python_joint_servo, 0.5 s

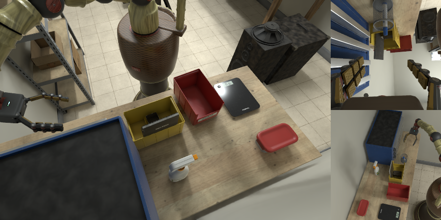R joints 15 65 3 48 46 114 45, 701 14 249, -46 79 -40, -87 -50 0, 105. Torso joints 330. Camera 830 490 807, -45 -21 -87, -41 91 -1
arm.servo_j([0.254, 1.130, 0.048, 0.835, 0.800, 1.994, 0.778])
arm.gripper.move(0.105)
torso.move(0.330)

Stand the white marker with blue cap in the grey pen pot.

finish()
